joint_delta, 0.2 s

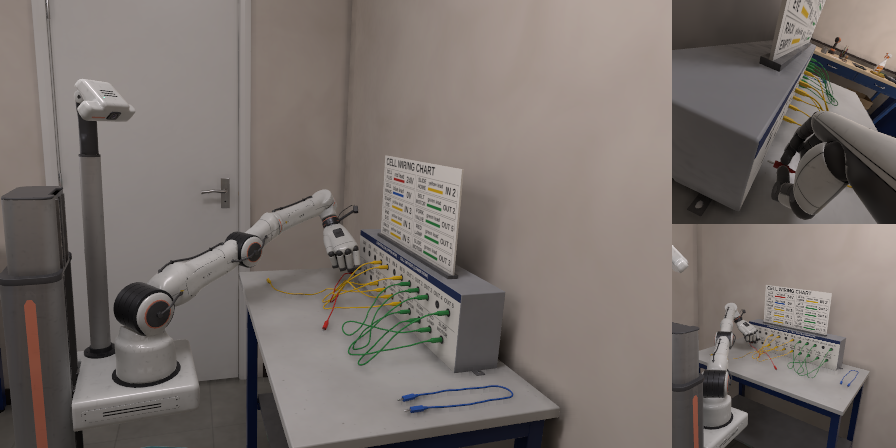R joints -32 68 13 -93 139 69, 768 249 47, 27 -3 -96, -11 -99 0, 0, tips 25 53 154, 26 78 157, 9 65 88, -14 62 78, -32 60 71. Torso joints 284. Base. Camera 66 -1282 573, 37 91 -20, 93 -37 4

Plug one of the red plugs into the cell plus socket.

R497427633569418600500t502510495i502491495m500500500r500500501l501500501 B500500500
